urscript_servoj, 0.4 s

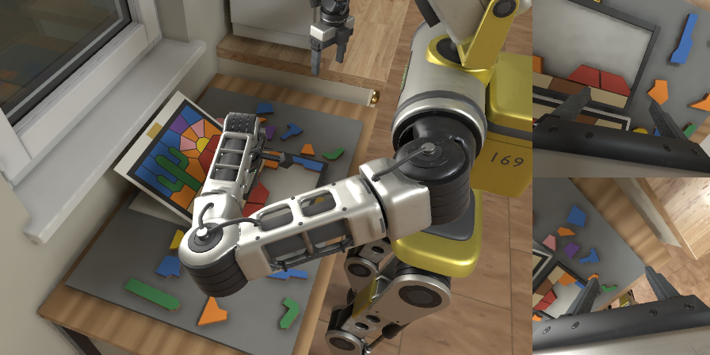R joints 63 87 -66 132 -93 89 -105, 300 -329 201, 0 0 -100, -50 -87 0, 81. L joints 71 35 -91 113 -109 85 -98, 367 100 103, 0 0 -100, -7 100 0, 103. Torso joints 471. Base. Camera 132 637 839, 22 -63 -75, -94 -33 0
servoj([1.1051, 1.5247, -1.1562, 2.3110, -1.6157, 1.5468, -1.8342]) # right
rq_move(67) # right
servoj([1.2442, 0.6126, -1.5880, 1.9648, -1.8958, 1.4837, -1.7064]) # left
rq_move(17) # left
set_torso([0.471])
set_base([0.000, 0.000, 0.0000])

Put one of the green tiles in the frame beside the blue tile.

servoj([1.1727, 0.7999, -1.5924, 2.1497, -1.9731, 1.4644, -1.4108]) # left
rq_move(35) # left
